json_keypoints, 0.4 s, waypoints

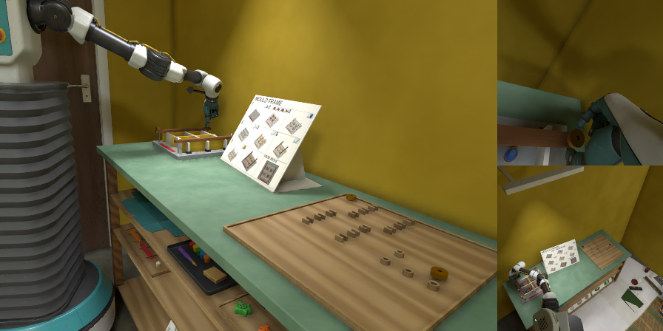R 387 -692 875, 0 1 -100, 100 1 0, 21, tips 15 22 124, 16 72 125, 6 44 74, -10 40 66, -21 39 59. Base. Camera -1259 -631 1126, 95 -16 -27, -15 -99 5
{"arm": {"points": [387.0, -692.7, 995.3, 366.3, -692.0, 875.3, 407.2, -691.6, 875.2], "thumb": [15.2, 21.9, 124.2], "index": [15.6, 72.0, 124.8], "middle": [6.4, 43.5, 73.9], "ring": [-9.5, 40.3, 65.7], "little": [-21.3, 38.9, 59.4]}, "base": [0.0, 0.0, 0.000]}

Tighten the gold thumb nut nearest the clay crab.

{"arm": {"points": [386.5, -692.7, 995.2, 368.0, -692.3, 875.3, 403.9, -692.2, 875.2], "thumb": [15.2, 25.9, 124.2], "index": [15.6, 69.0, 124.8], "middle": [6.4, 43.6, 74.1], "ring": [-9.5, 40.3, 65.8], "little": [-21.2, 39.1, 59.1]}}
